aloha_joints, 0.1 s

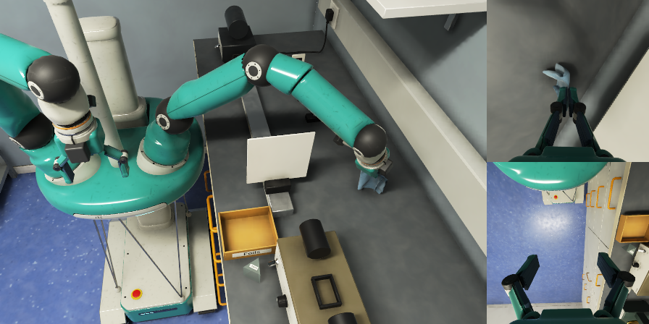R joints -49 27 78 -13 90 51, 368 51 269, 0 0 -100, 0 100 0, 96. L joints 48 27 72 -50 66 6, 305 719 96, -30 43 -85, -49 69 53, 2. Torso joints 535. Camera 872 263 823, -66 11 -74, 16 99 1
[0.834, 0.465, 1.256, -0.864, 1.152, 0.097, 0.02, -0.854, 0.469, 1.367, -0.227, 1.573, 0.884, 1.00, 0.535]

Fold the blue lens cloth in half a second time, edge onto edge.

[0.834, 0.465, 1.256, -0.864, 1.152, 0.097, 0.00, -0.854, 0.469, 1.367, -0.227, 1.573, 0.884, 1.00, 0.535]
